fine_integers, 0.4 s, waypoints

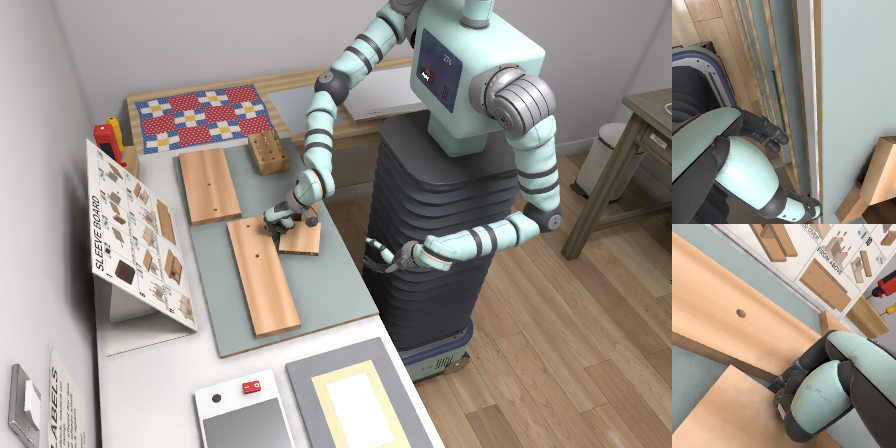R 506 69 890, 0 0 -100, 89 -45 0, 0, tips 17 37 67, 14 41 105, 5 36 62. L 304 186 883, 57 -82 -1, 1 0 100, 61, tips 13 -2 104, 17 -76 106, 3 -76 105. Base. Camera 746 980 1867, -29 -65 -70, -93 36 5
50605,6918,89017,-26724,-16493,-10,0,1726,3688,6742,1436,4061,10468,511,3625,6218,30407,18580,88306,15233,4758,4671,6128,1270,-247,10425,1742,-7643,10563,344,-7627,10529,0,0,0

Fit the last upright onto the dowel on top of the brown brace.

49623,7424,89053,-26722,-16491,-8,0,1720,3679,6718,1401,4032,10512,501,3670,6248,30394,18589,88294,15230,4758,4673,6122,1283,-216,10424,1738,-7662,10561,347,-7628,10539,10,-1,4
